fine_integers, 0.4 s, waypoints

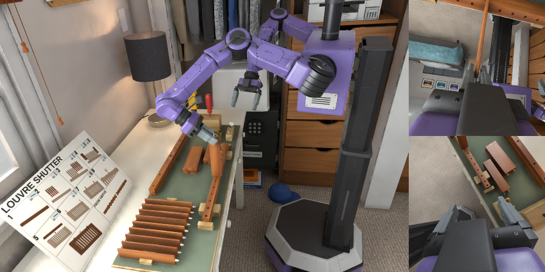R 371 78 201, 7 64 -77, 99 -12 -1, 94. L 380 410 214, -75 -17 -64, 22 -98 0, 16. Base. Camera 5 1208 746, 40 -77 -50, -91 -41 -9
37139,7833,20119,-19400,-17156,-6965,9400,38015,41021,21416,27478,3077,-12805,1632,0,0,0

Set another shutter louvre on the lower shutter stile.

37143,7841,20119,-19401,-17158,-6965,9400,38766,41241,22379,27506,3096,-12789,2233,1,1,5
